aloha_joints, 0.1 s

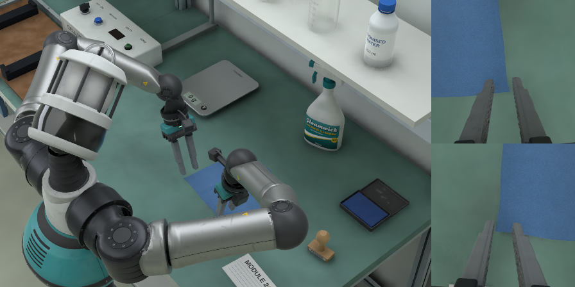R joints 98 37 -113 112 -88 54 -11, 371 -31 53, 3 29 -96, 99 -11 0, 25. L joints 104 52 -122 106 -69 54 -54, 385 139 55, -4 -34 -94, -99 11 1, 25. Torso joints 257. Camera -339 -921 1412, 43 56 -71, 78 -63 -2
[1.812, 0.900, -2.136, 1.844, -1.209, 0.946, -0.946, 0.32, 1.706, 0.646, -1.976, 1.958, -1.530, 0.936, -0.196, 0.31, 0.257]

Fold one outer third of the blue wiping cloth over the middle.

[1.793, 0.889, -2.134, 1.822, -1.209, 0.939, -0.960, 0.32, 1.690, 0.637, -1.979, 1.940, -1.536, 0.929, -0.202, 0.31, 0.257]
